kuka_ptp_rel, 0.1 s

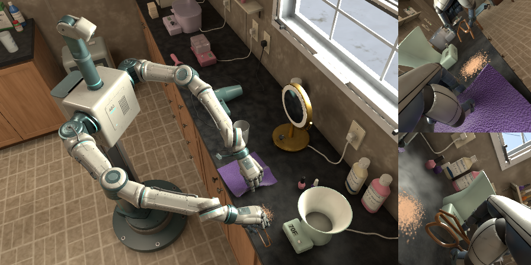R joints 84 30 88 42 -64 -26 -40, 830 -220 81, 51 -8 -86, 70 63 35, 17, tips 15 19 122, 15 69 122, 7 32 70, -8 29 64, -17 31 56. L joints 98 6 53 52 -59 -26 10, 734 -39 26, 16 -4 -99, -78 60 -16, 0, tips 22 -46 119, 21 -69 124, 6 -36 87, -8 -31 78, -19 -32 71. Torso joints 792. Camera 915 -683 1135, -34 57 -75, 91 40 -11

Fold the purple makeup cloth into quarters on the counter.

R: GRIP(1.4)
L: SET_index({index_x 0.3, index_y -4.0, index_z -0.6})
